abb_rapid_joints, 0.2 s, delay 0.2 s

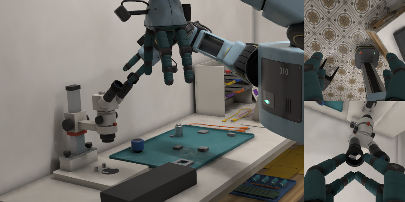R joints 130 69 -102 136 67 -115 -7, 424 -345 348, 52 -59 -62, 59 77 -24, 27, tips 19 -20 131, 19 22 131, -19 6 126, -19 -6 126. L joints 132 34 -102 66 -63 115 -56, 495 238 429, 0 0 -100, 0 -100 0, 112, tips 19 66 131, 19 -66 131, -19 -66 131, -19 66 131. Torso joints 625. Base. Camera 773 1107 567, -27 -94 -20, -96 28 -5
T_ROB_R: MoveAbsJ [130.1,68.8,-101.6,136.0,67.0,-115.4,-6.9], vmax, fine, tool0;
T_ROB_R: g_MoveTo 26.6;
T_ROB_R: Set_thumb [18.6,-20.4,130.8];
T_ROB_R: Set_index [18.6,22.4,130.7];
T_ROB_R: Set_middle [-18.6,6.2,126.1];
T_ROB_R: Set_ring [-18.6,-5.7,126.0];
T_ROB_L: MoveAbsJ [131.9,34.3,-101.9,65.7,-62.8,115.0,-56.1], vmax, fine, tool0;
T_ROB_L: g_MoveTo 111.7;
T_ROB_L: Set_thumb [18.6,66.1,131.0];
T_ROB_L: Set_index [18.6,-66.1,131.0];
T_ROB_L: Set_middle [-18.6,-66.1,131.0];
T_ROB_L: Set_ring [-18.6,66.1,131.0];
Set_torso [625.4];
Set_base [0.0,0.0,0.0];

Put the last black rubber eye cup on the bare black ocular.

T_ROB_R: MoveAbsJ [129.2,70.2,-102.4,136.6,65.2,-114.1,-6.9], vmax, fine, tool0;
T_ROB_R: g_MoveTo 11.3;
T_ROB_R: Set_thumb [18.6,-6.3,125.8];
T_ROB_R: Set_index [18.6,-0.6,121.7];
T_ROB_R: Set_middle [-18.6,0.1,123.0];
T_ROB_R: Set_ring [-18.6,0.4,122.9];
